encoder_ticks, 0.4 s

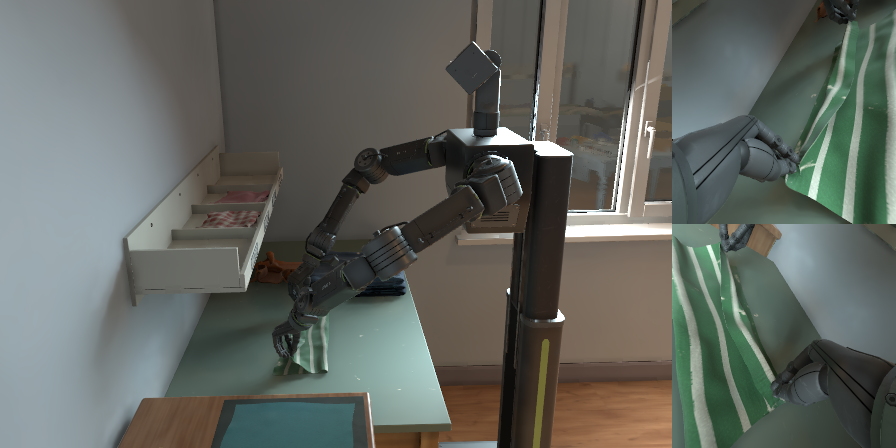R joints 77 35 -129 73 58 -7 39, 566 -194 56, -1 0 -100, 82 57 0, 0, tips 11 35 105, 18 37 104, 3 44 106, -11 38 102, -23 40 92. L joints 69 31 -113 72 53 -18 37, 575 128 56, 0 0 -100, -82 57 0, 0, tips 13 -35 105, 21 -40 105, 3 -40 106, -10 -38 102, -23 -40 92. Torso joints 827. Base. Camera 425 1528 867, 1 -95 -31, -100 -1 -2
2921,2445,581,2880,2713,1970,2488,0,11,35,105,18,37,104,3,44,106,-11,38,102,-23,40,92,2828,2396,762,2863,2655,1840,2465,0,13,-35,105,21,-40,105,3,-40,106,-10,-38,102,-23,-40,92,827,0,0,2048

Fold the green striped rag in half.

2903,2552,678,3037,2566,1868,2548,0,16,58,94,16,29,100,4,35,103,-11,39,102,-23,40,92,2816,2479,822,3022,2529,1751,2550,0,16,-58,94,16,-30,100,4,-34,102,-10,-38,102,-23,-40,92,827,0,0,2048
